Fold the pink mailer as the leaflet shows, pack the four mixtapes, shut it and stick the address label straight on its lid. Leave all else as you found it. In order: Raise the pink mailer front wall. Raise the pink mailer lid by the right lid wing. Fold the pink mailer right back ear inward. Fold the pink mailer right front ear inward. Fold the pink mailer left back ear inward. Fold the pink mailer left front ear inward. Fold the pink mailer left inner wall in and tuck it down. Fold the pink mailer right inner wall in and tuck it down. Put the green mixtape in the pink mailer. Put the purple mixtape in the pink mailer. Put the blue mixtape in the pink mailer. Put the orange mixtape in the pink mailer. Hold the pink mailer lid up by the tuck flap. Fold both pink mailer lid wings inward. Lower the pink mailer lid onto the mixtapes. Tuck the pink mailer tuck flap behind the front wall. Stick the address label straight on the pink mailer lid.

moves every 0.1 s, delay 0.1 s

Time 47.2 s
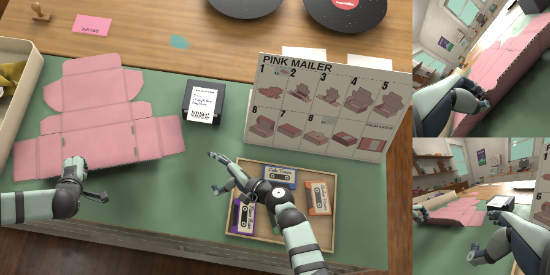C567 R508747322415552491491504600080t514517591i520612591m504614597r487611592e559691237 L418760333496598520518521404003t513468605i518454606m504452605r489455603e379675284

Li500502500m500505500r500500499
Li500500499m500505500
Lt500491497i500504498m500500499r500501500
Lt501484495i500505498m500499499r500501500
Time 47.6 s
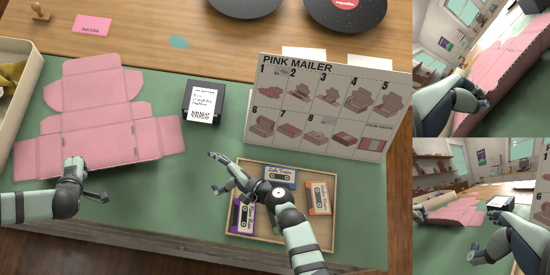C567 R508747322415552491491504600080t514517591i520612591m504614597r487611592e559692237 L418760333496598520518521404001t513470606i518457606m504457605r489456602e379675284

Lt502480492i499507497m500500498r500502499
Lt502481493m500502499
L499500495
L497500490i500508497
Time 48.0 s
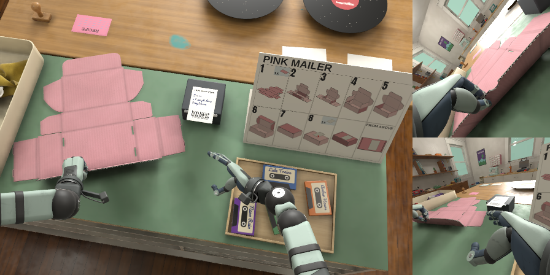C567 R508747322415552491491504600080t514517591i520612591m504614597r487611592e559692237 L418760333496598520518521404000t512468605i517457606m504456604r489456602e379675284

L497499484500501500500
L498500480
L498499479500502500500
L497499480500504500500e502490497
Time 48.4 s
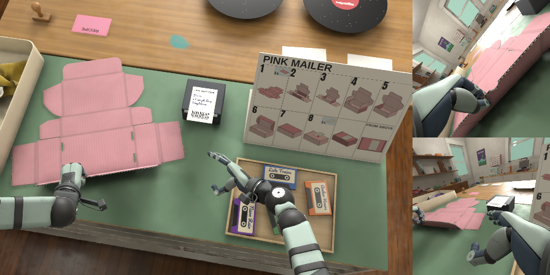C567 R508747322415552491491504600080t514517591i520612591m504614597r487611592e559692236 L417761326496598521517521404000t513468605i518457606m504456604r489456602e379674283

L498499481500505500500e502489496
L500499481500506500500
L502500480500506500500
L503501480500506500500
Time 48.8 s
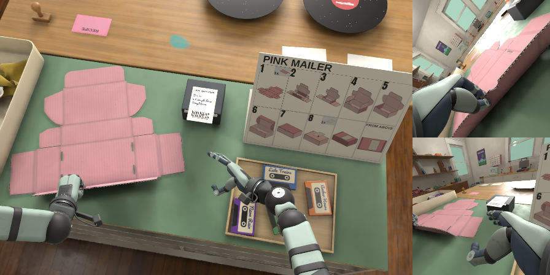C567 R508747322415552491491504600080t514517591i520612591m504614597r487611592e559692236 L417760318498598521509521403000t513468605i518457606m504456604r489457601e379670282

L505501480500507500500
L506501481499507500500e506496499
L507501481499507500500e513491497
L507500482500506500500e514492497
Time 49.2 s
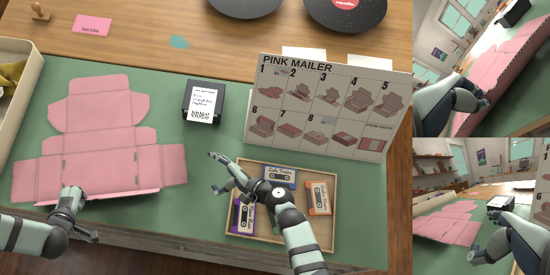C567 R508747322415552491491504600080t514517591i520612591m504614597r487611592e559691237 L420761311500598521500521402000t513467605i518456606m504456604r489457601e383668281

L507500484500505500500e510497498
L506500487500504500500e505500500
L503500492499503500500e502500501
Le499500501
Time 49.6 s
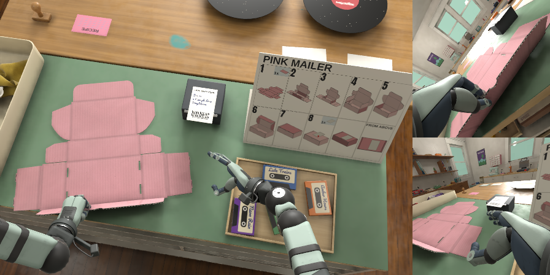C567 R508747322415552491491504600080t514517591i520612591m504614597r487611592e559692237 L423761305501598521493521403000t514467605i518456606m504456604r489457601e387667281

hold
Lt500483494i498510496
hold
R497498502498501502500
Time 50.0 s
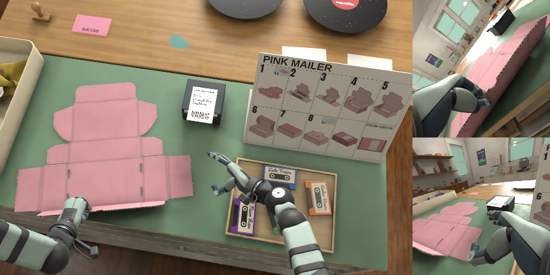C567 R508747322415552491491504600080t514517591i520612591m504614597r487611592e559691237 L423761305501598521492521402000t513467605i517456606m504457604r489457601e387667281

R494496505495502504500 L499500498
R490495510492503505500 L499500497501500500500
R487494513489504507500 Le509496498
R486493514488505509500 L499500496
